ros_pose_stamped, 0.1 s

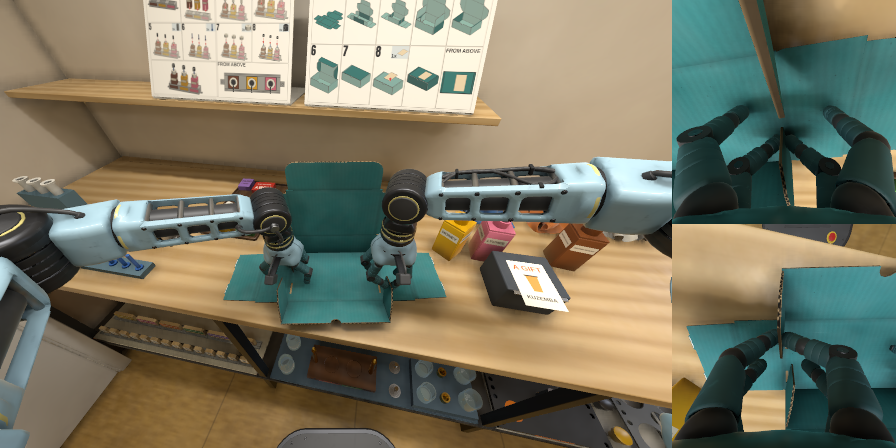R 415 -113 69, -1 0 -100, 0 100 0, 0, tips 18 -9 133, 19 4 124, -19 28 131, -19 -28 131. L 468 113 19, 12 -2 -99, 14 99 0, 77, tips 19 49 131, 19 -44 131, -19 -7 130, -19 7 130. Base. Head 0 43. Camera 132 -1 497, 73 0 -68, 0 -100 0
right_pose: {position: {x: 0.4153, y: -0.1127, z: 0.0687}, orientation: {x: 0.000, y: -1.000, z: 0.002, w: 0.005}}
right_gripper: {position: 0.0000}
right_thumb: {thumb_x: 0.0184, thumb_y: -0.0095, thumb_z: 0.1328}
right_index: {index_x: 0.0186, index_y: 0.0042, index_z: 0.1245}
right_middle: {middle_x: -0.0186, middle_y: 0.0279, middle_z: 0.1308}
right_ring: {ring_x: -0.0186, ring_y: -0.0281, ring_z: 0.1312}
left_pose: {position: {x: 0.4683, y: 0.1129, z: 0.0190}, orientation: {x: 0.069, y: 0.996, z: -0.005, w: 0.059}}
left_gripper: {position: 0.0767}
left_thumb: {thumb_x: 0.0188, thumb_y: 0.0486, thumb_z: 0.1310}
left_index: {index_x: 0.0186, index_y: -0.0443, index_z: 0.1309}
left_middle: {middle_x: -0.0186, middle_y: -0.0071, middle_z: 0.1301}
left_ring: {ring_x: -0.0186, ring_y: 0.0075, ring_z: 0.1300}
base: {forward: 0.0000, left: 0.0000, turn_left: 0.000}
head: {pan: -0.002, tilt: 0.750}

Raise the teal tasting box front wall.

right_pose: {position: {x: 0.4408, y: -0.1121, z: 0.0578}, orientation: {x: -0.001, y: -1.000, z: 0.001, w: 0.003}}
right_thumb: {thumb_x: 0.0177, thumb_y: 0.0005, thumb_z: 0.1288}
right_index: {index_x: 0.0186, index_y: -0.0019, index_z: 0.1212}
right_middle: {middle_x: -0.0186, middle_y: 0.0281, middle_z: 0.1309}
right_ring: {ring_x: -0.0186, ring_y: -0.0277, ring_z: 0.1311}
left_pose: {position: {x: 0.4678, y: 0.1143, z: 0.0047}, orientation: {x: 0.072, y: 0.996, z: -0.003, w: 0.060}}
left_gripper: {position: 0.0774}
left_thumb: {thumb_x: 0.0188, thumb_y: 0.0487, thumb_z: 0.1323}
left_index: {index_x: 0.0186, index_y: -0.0449, index_z: 0.1318}
left_middle: {middle_x: -0.0186, middle_y: 0.0011, middle_z: 0.1267}
left_ring: {ring_x: -0.0186, ring_y: -0.0019, ring_z: 0.1260}
base: {forward: 0.0000, left: -0.0001, turn_left: 0.000}
